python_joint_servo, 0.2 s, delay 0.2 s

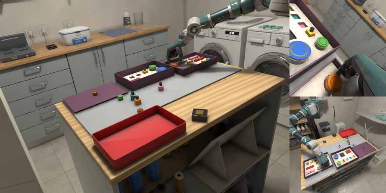R joints 99 112 -118 89 -109 34 -152, 322 -671 45, 3 2 -100, 78 -62 1, 24, tips 16 20 124, 15 73 125, 6 45 63, -10 42 56, -22 42 51. Torso joints 726. Base. Camera 514 498 449, 0 -89 -45, -99 6 -10
arm.servo_j([1.725, 1.953, -2.059, 1.554, -1.909, 0.598, -2.652])
arm.gripper.move(0.024)
arm.move_thumb(0.016, 0.020, 0.124)
arm.move_index(0.015, 0.073, 0.125)
arm.move_middle(0.006, 0.045, 0.063)
arm.move_ring(-0.010, 0.042, 0.056)
arm.move_little(-0.022, 0.042, 0.051)
torso.move(0.726)
base.move(0.000, 0.000, 0.000)

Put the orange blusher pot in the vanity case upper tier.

arm.servo_j([1.721, 1.946, -2.069, 1.580, -2.016, 0.606, -2.566])
arm.gripper.move(0.009)
arm.move_thumb(0.017, 0.030, 0.123)
arm.move_index(0.016, 0.063, 0.124)
arm.move_little(-0.021, 0.042, 0.051)
